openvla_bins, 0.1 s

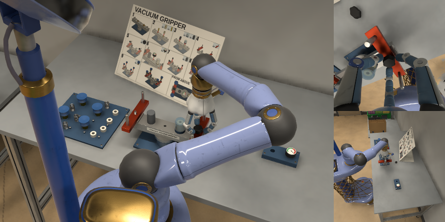R 104 53 1429, -1 73 68, 13 68 -72, 33, tips 0 -24 146, 21 13 147, -21 12 147. Base. Camera 1145, 1 -73 -68

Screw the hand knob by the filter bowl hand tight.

128 128 128 128 128 128 58 128 128 128 128 128 128 128 128 128 128 128 128
